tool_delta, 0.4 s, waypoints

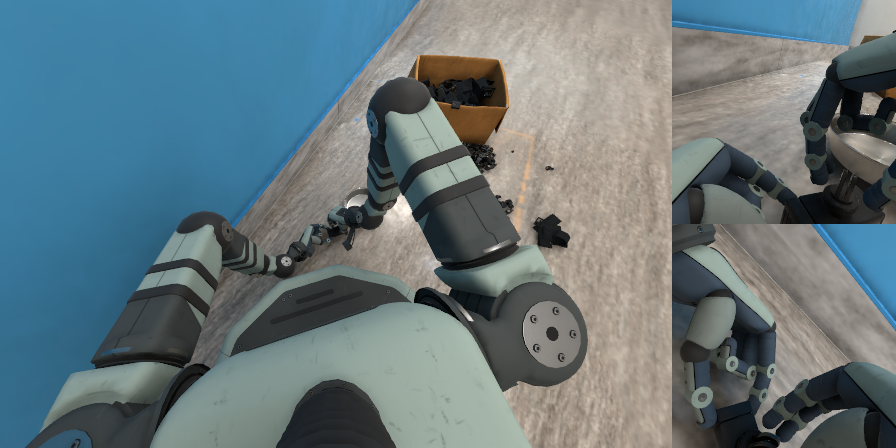R 5 682 333, 0 100 0, -75 0 66, 23, tips 13 20 105, 19 55 106, 5 57 106, -9 35 50. L -26 711 322, 84 49 24, 28 0 -96, 17, tips 13 -19 104, 13 -58 105, 5 -38 53, -9 -36 47. Head -17 63. Camera 734, 0 89 45, 100 0 0

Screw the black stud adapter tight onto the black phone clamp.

R500500501500500496503t500500500i500504500m501502500r500499505 L500500500500500500485t501488497i502512496m500500500r500500501
